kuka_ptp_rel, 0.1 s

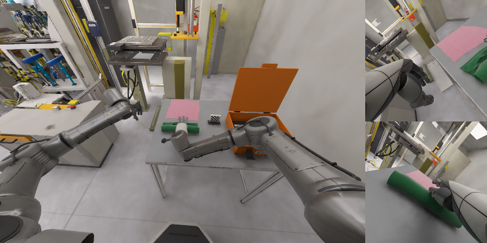R joints 68 21 -103 93 7 -80 118, 659 54 824, 35 -1 -94, 94 -3 35, 39, tips 31 105 100, 29 155 105, 5 165 110, -19 156 105. L joints 37 54 -38 107 38 -72 47, 695 322 935, 2 0 -100, -100 3 -2, 33, tips 15 -26 134, 25 -75 136, 6 -75 135, -11 -75 131. Torso joints 747. Base. Camera 138 8 1449, 71 4 -70, 6 -100 0

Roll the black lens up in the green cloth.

R: PTP_REL {A1 0.42, A2 -0.57, A3 0.01, A4 -2.78, A5 0.77, A6 2.25, A7 -0.48}
R: GRIP(39.1)
L: PTP_REL {A1 -0.01, A2 -0.04, A3 -0.02, A4 -0.14, A5 0.00, A6 0.10, A7 -0.06}
L: GRIP(32.8)
